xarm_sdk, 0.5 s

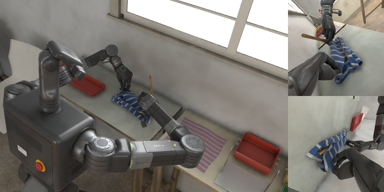R 583 -96 843, 82 -14 -56, -1 97 -25, 4, tips 13 37 124, 28 54 124, 6 57 125, -10 42 57, -22 42 52. L 616 121 822, 0 -7 -100, 10 99 -7, 0, tips 13 -46 124, 25 -52 126, 7 -56 128, -10 -43 56, -22 -42 51. Base. Camera -319 -608 1757, 65 41 -64, 58 -81 7
right.set_servo_cartesian([583.4, -95.6, 842.9, -155.7, 52.1, -160.1])
right.set_gripper_position(31)
right.move_thumb(13.4, 37.1, 124.2)
right.move_index(28.0, 53.9, 124.2)
right.move_middle(5.6, 57.4, 125.1)
right.move_ring(-10.1, 41.6, 56.7)
right.move_little(-21.6, 41.7, 51.5)
left.set_servo_cartesian([615.5, 121.3, 822.4, -176.0, 0.4, 174.5])
left.set_gripper_position(0)
left.move_thumb(12.9, -46.0, 123.6)
left.move_index(24.9, -51.5, 126.1)
left.move_middle(7.2, -55.8, 127.8)
left.move_ring(-9.7, -42.5, 56.0)
left.move_little(-21.8, -41.9, 50.9)
base.move(0.0, 0.0, 0.0)

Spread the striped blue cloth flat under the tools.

right.set_servo_cartesian([583.0, -96.5, 839.4, -155.7, 52.1, -160.1])
right.set_gripper_position(0)
right.move_thumb(20.4, 79.1, 101.2)
right.move_index(19.1, 36.1, 115.8)
right.move_middle(4.3, 37.4, 114.1)
right.move_ring(-10.5, 41.9, 56.5)
right.move_little(-21.3, 41.7, 51.4)
left.set_servo_cartesian([615.4, 121.2, 822.5, -176.0, 0.4, 174.5])
left.move_thumb(20.4, -83.2, 100.7)
left.move_index(16.8, -28.1, 114.3)
left.move_middle(3.5, -30.2, 112.2)
left.move_ring(-9.9, -42.3, 55.9)
left.move_little(-21.5, -41.9, 50.8)
base.move(0.0, -0.1, 0.0)
